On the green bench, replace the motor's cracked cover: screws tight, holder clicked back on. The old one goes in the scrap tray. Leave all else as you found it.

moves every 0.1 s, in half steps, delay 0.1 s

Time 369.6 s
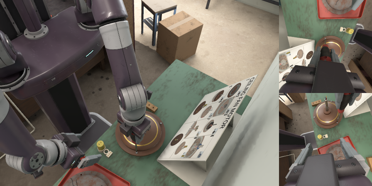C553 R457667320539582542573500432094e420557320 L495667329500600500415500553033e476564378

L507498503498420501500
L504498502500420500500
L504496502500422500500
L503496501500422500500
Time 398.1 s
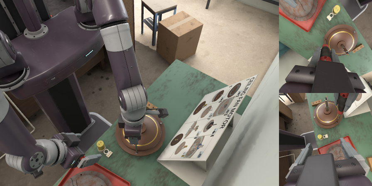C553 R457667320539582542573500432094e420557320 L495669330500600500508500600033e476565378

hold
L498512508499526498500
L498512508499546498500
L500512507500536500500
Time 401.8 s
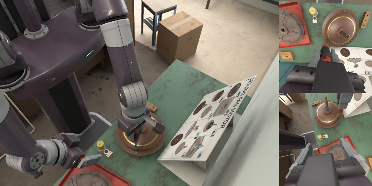C553 R457667320539582542573500432094e420557320 L495667332500600500569500572034e476562380

L503480505500436500500
L508478509500418500500
L514478513500410500500
L519484516500410500500
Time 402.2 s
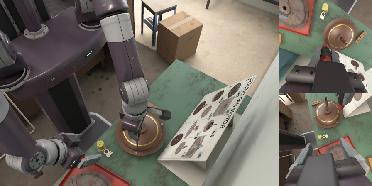C553 R457667320539582542573500432094e420557320 L497663333500600500521500598034e476560381

L520486518500410500500
L521486517500410500500
L521486517500410500500
L521488517500408500500
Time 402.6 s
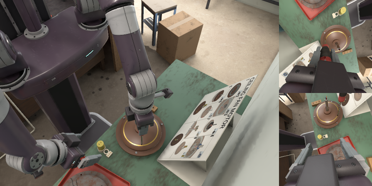C553 R457667320539582542573500432094e420557320 L501660336500600500456500590034e479558384

L522490521500408500500
L522494524500410500500
L520496525500410500500
L522498524500410500500
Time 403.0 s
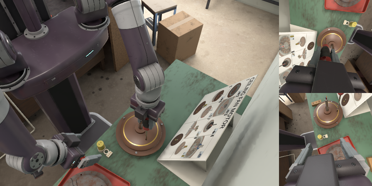C553 R457667320539582542573500432094e420557320 L506659340500600500409500542034e481556387

L522498524500408500500
L522498524500408500500
L520498525500410500500
L521498527500410500500
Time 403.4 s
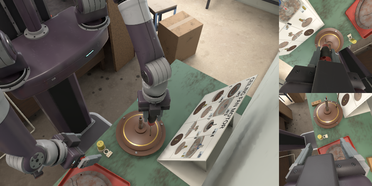C553 R457667320539582542573500432094e420557320 L511659345500600500403500476034e483555389

L522498528500410500500
L521498527500410500500
L521498527500408500500
L521498527500408500500
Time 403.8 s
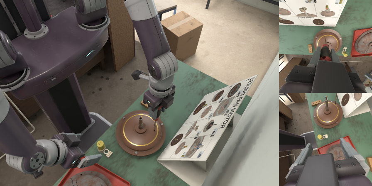C553 R457667320539582542573500432094e420557320 L515659350500600500439500421034e486554392

L520498525500410500500
L518498526500410500500
L517502527500410500500
L515506529500408500500
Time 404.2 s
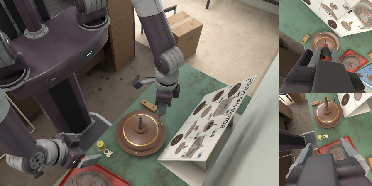C553 R457667320539582542573500432094e420557320 L520659355500600500502500400034e488554394

L515508529500408500500
L512508528500410500500
L511510526500414500500
L508512526500422500500
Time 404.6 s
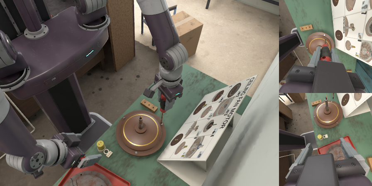C553 R457667320539582542573500432094e420557320 L523662360500600500563500423034e491554397

L503518522499452498500
L501520512499482498500
L499518506
L499514503
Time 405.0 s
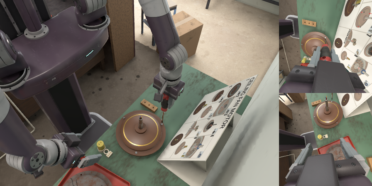C553 R457667320539582542573500432094e420557320 L523666363500600500579500438034e492556397

hold
hold
L499498503
hold
L498500501500498500500
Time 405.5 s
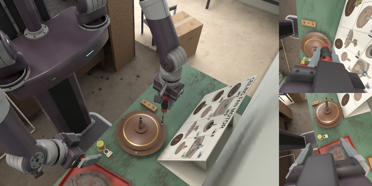C553 R457667320539582542573500432094e420557320 L523667363500600500579500438034e493557397

L498502501500486500500
L498506501500476500500
L498508501500482500500
L500508500500496500500
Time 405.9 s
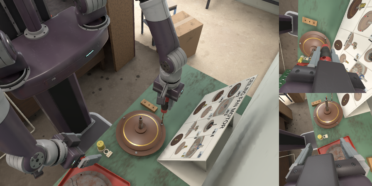C553 R457667320539582542573500432094e420557320 L523669363500600500585500448034e493558396

L500506500500516500500
L501504504497534499500
L501504504497554499500
L502504499500570500500
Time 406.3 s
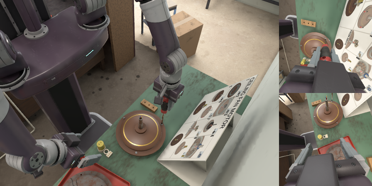C553 R457667320539582542573500432094e420557320 L524669363500600499571500430034e493558396

L501504497502580499500
L500504500499582498500
L501504502497580499500
L500504500499580498500
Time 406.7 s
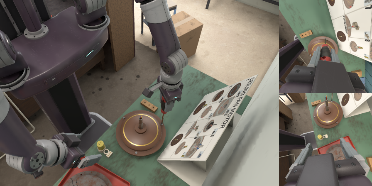C553 R457667320539582542573500432094e420557320 L524669363500600500521500402034e494558395

L500504500499582498500
L500504500499582498500
L497504499499580498500
L497504499499580498500
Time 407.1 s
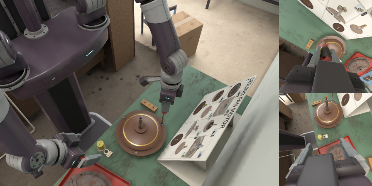C553 R457667320539582542573500432094e420557320 L524669362500600500463500407034e493559395

L497504499499580498500
L499504498500582500500
L499504498500582500500
L499504503497580499500
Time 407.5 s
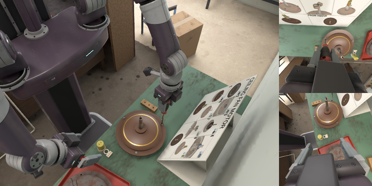C553 R457667320539582542573500432094e420557320 L524669361499600501418500443034e493559395

L499504503497580499500
L497504502499582498500
L496504501501582497500
L498504504499580498500
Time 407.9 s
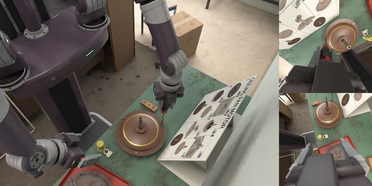C553 R457667320539582542573500432094e420557320 L523669361500600500400500498034e493559395

L496504505499580498500
L496504505499582498500
L495504503501582497500
L499504503500580500500
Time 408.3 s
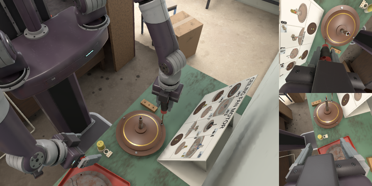C553 R457667320539582542573500432094e420557320 L522669362500600500416500554034e493558395

L499504503500580500500
L497504507499580498500
L497504507498582497500
L499504506499578498500
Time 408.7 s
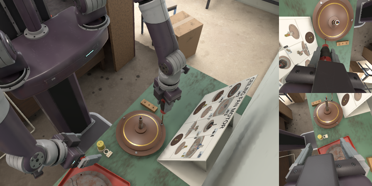C553 R457667320539582542573500432094e420557320 L522669362500600500460500592034e492558395

L502504503500564500500
L501502504499548498500
L501500502499528498500
L501496502
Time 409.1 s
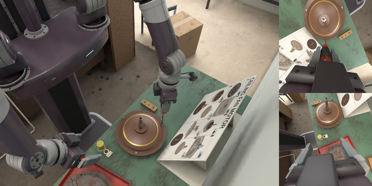C553 R457667320539582542573500432094e420557320 L522669362499600500494500600034e493558395

L501492502
L499490503
L499492503
hold
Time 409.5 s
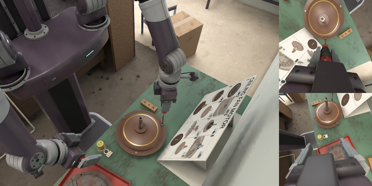C553 R457667320539582542573500432094e420557320 L522668362500600500495500600034e492557396

hold
hold
L498498501500484500500
L498496501500464500500
L498496501500444500500
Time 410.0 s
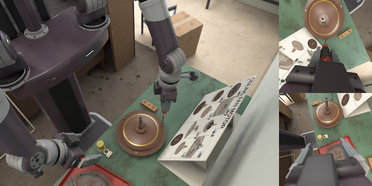C553 R457667320539582542573500432094e420557320 L522668362500600500487500599034e492557396

L500498500500430500500
L499500498500422500500
L499498498500422500500
L500498500500422500500
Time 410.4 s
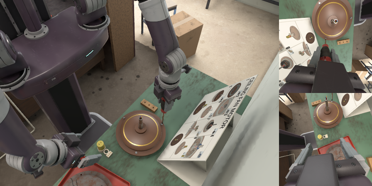C553 R457667320539582542573500432094e420557320 L522668362500600500439500580034e492557395

L500498500500420500500
L501498502500420500500
L501498502500422500500
L501498502500422500500
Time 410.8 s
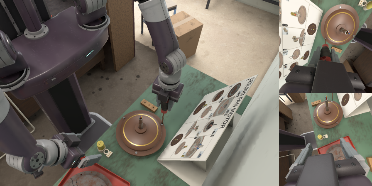C553 R457667320539582542573500432094e420557320 L523668361500600500406500533034e492557395

L501498502500420500500
L501498502500420500500
L502498503500420500500
L502498506498422501500
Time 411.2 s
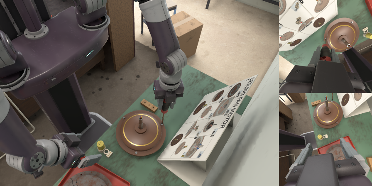C553 R457667320539582542573500432094e420557320 L523668361500600500403500475034e493558395

L502498506498422501500
L501498504500420500500
L501498504500420500500
L499498503500422500500
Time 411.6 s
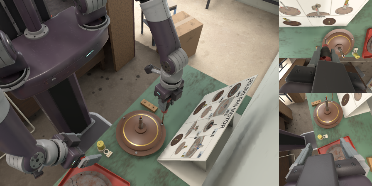C553 R457667320539582542573500432094e420557320 L524668362500600500434500425034e493558396

L499498503500422500500
L498498504500420500500
L498498504500420500500
L500498507498422501500
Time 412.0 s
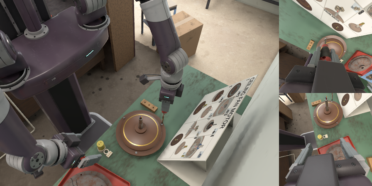C553 R457667320539582542573500432094e420557320 L524668362500600500487500401034e493558396

L500498507498422501500
L498498504500420500500
L498498504500420500500
L497498502500420500500
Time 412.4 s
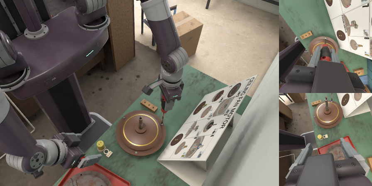C553 R457667320539582542573500432094e420557320 L524668363500600500544500410034e493557396

L497498502500420500500
L497496502500422500500
L497496502500422500500
L498498504500420500500
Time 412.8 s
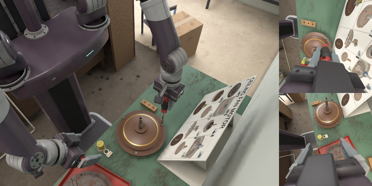C553 R457667320539582542573500432094e420557320 L523668363500600500586500449034e493557396

L495498503499422498500
L495498503499438498500
L497498502500456500500
L498502501501476502500
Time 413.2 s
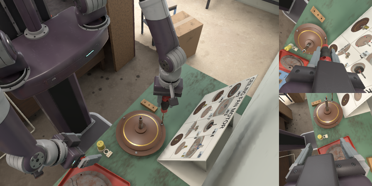C553 R457667320539582542573500432094e420557320 L523668363500600499600500498034e492557396

L500506500
L500508500
L497508502499502498500
L499504503497516499500
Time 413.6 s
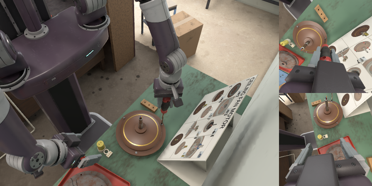C553 R457667320539582542573500432094e420557320 L523669363500600500600500504034e493558396

L498504504497534499500
L500504500500554500500
L500504500500572500500
L500504500500580500500
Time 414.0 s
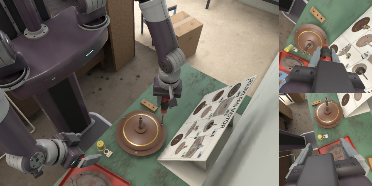C553 R457667320539582542573500432094e420557320 L523669363500600500597500475034e493558396

L504504502498580501500
L504504502498580501500
L499504503499582498500
L500504500499582498500
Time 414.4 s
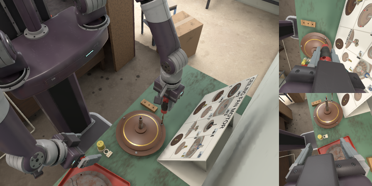C553 R457667320539582542573500432094e420557320 L524669363499600500567500426034e493558396

L501504502499582498500
L502504499500580500500
L500504500499580498500
L500504500499582498500
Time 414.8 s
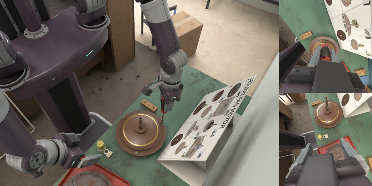C553 R457667320539582542573500432094e420557320 L524669363499600500514500401034e494559395

L500504500499582498500
L498504501499580498500
L497504499499580498500
L498504501499582498500
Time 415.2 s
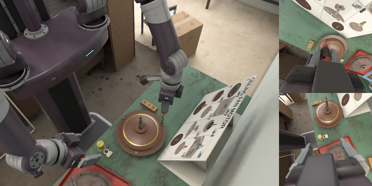C553 R457667320539582542573500432094e420557320 L524669362500600500457500410034e493559395

L498504501499582498500
L498504501499580498500
L498504501499580498500
L500504500500582500500
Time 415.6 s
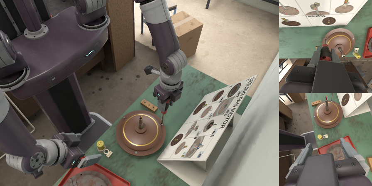C553 R457667320539582542573500432094e420557320 L523669362500600500414500449034e493558395

L499504498500582500500
L496504501499582498500
L494504502498580497500
L498504504497580499500
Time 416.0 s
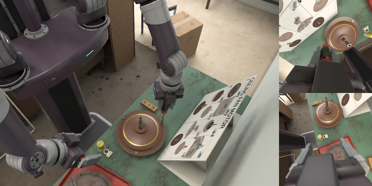C553 R457667320539582542573500432094e420557320 L523669362500600500400500505034e493558395

L499504503498582501500
L498504501500582500500
L497504502499582498500
L495504503499580498500
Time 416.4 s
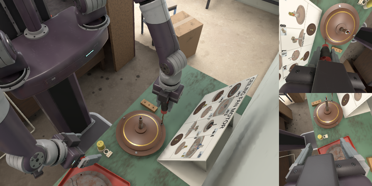C553 R457667320539582542573500432094e420557320 L523669362499600501420499560034e493559395

L495504503499580498500
L497504507497582499500
L499504506498578501500
L499504503500564500500
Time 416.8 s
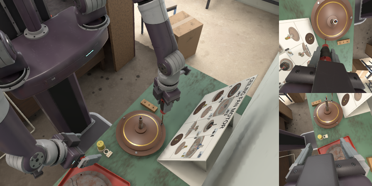C553 R457667320539582542573500432094e420557320 L522669362500600500467500594034e493558395

L498502504499548498500
L498500504499526498500
L499496503
L498492501500502500500
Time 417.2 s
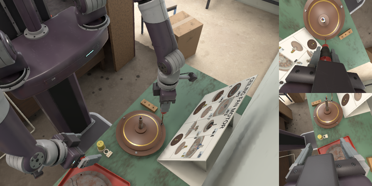C553 R457667320539582542573500432094e420557320 L522669362500600500494500600034e492558395

L498490501
hold
hold
hold
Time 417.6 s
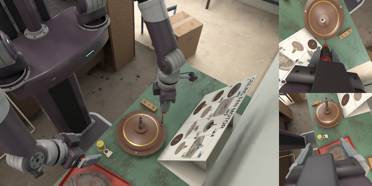C553 R457667320539582542573500432094e420557320 L522668362500600500495500600034e492557395

L499498503
L499498503500498500500
L499498503500484500500
L500498500500466500500
L500498500500446500500
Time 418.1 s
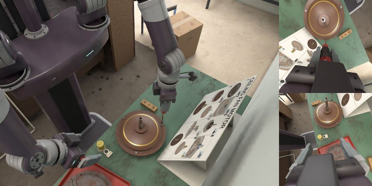C553 R457667320539582542573500432094e420557320 L522668362500600500487500599034e492557395

L502496499500430500500
L502496499500422500500
L500498500500422500500
L501498502500422500500
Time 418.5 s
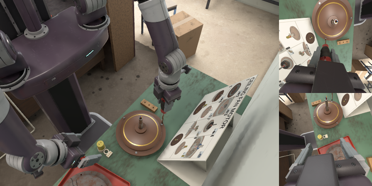C553 R457667320539582542573500432094e420557320 L522668362500600500439500579034e492557395

L501498502500420500500
L501498502500420500500
L499498503500422500500
L501498502500422500500
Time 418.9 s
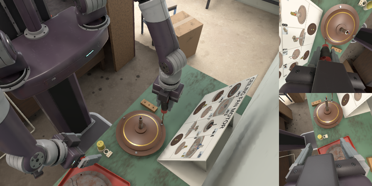C553 R457667320539582542573500432094e420557320 L523668361500600500405500533034e492558395

L501498502500420500500
L501498502500420500500
L501498502500422500500
L501498502500422500500
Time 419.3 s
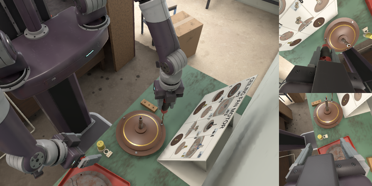C553 R457667320539582542573500432094e420557320 L523668361500600500403500475034e493558395

L502498506498420501500
L500498507497420499500
L499498503500420500500
L498498504500422500500
